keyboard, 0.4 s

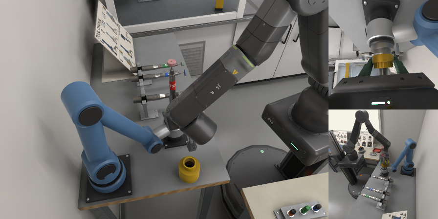R -1 598 522, -30 58 76, -93 0 -36, 59. Camera 758, -4 75 67, 100 6 0

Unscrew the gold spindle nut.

> a1 r1 q27 j1 x10
